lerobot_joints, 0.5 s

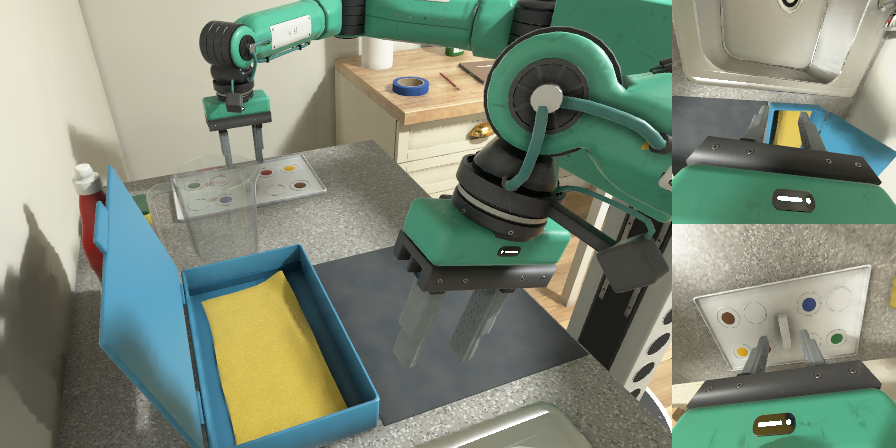R joints 92 55 -90 90 -89 92 -50, 633 -371 66, 0 0 -100, 100 -8 0, 46. L joints 95 47 -78 100 84 -95 -43, 642 245 182, 28 -1 -96, 96 -9 28, 44. Torso joints 605. Base. Camera 825 454 485, -34 -75 -57, -90 43 -2
{"right_j1.pos": 92.1, "right_j2.pos": 55.2, "right_j3.pos": -89.7, "right_j4.pos": 90.3, "right_j5.pos": -88.8, "right_j6.pos": 91.8, "right_j7.pos": -50.2, "right_grip.pos": 42, "left_j1.pos": 95.2, "left_j2.pos": 46.7, "left_j3.pos": -77.6, "left_j4.pos": 100.1, "left_j5.pos": 83.7, "left_j6.pos": -94.9, "left_j7.pos": -42.6, "left_grip.pos": 40, "t1.pos": 605.3, "forward.pos": 0.0, "left.pos": 0.0, "turn_left.pos": 0.0}

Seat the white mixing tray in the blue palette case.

{"right_j1.pos": 90.7, "right_j2.pos": 55.5, "right_j3.pos": -90.1, "right_j4.pos": 89.8, "right_j5.pos": -89.9, "right_j6.pos": 90.2, "right_j7.pos": -51.1, "right_grip.pos": 42, "left_j1.pos": 95.3, "left_j2.pos": 47.2, "left_j3.pos": -77.5, "left_j4.pos": 100.2, "left_j5.pos": 83.9, "left_j6.pos": -95.1, "left_j7.pos": -43.0, "left_grip.pos": 40, "t1.pos": 605.3, "forward.pos": -0.1, "left.pos": 0.1, "turn_left.pos": 0.0}
